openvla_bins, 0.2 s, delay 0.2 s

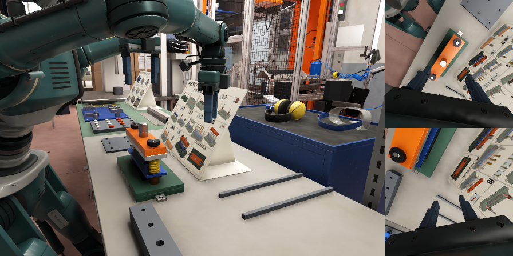R 50 -33 672, -2 97 26, 31 -24 92, 46. L -145 -139 707, -2 97 25, 67 -18 72, 80. Base. Camera 337, 1 -97 -25

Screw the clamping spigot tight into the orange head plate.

done
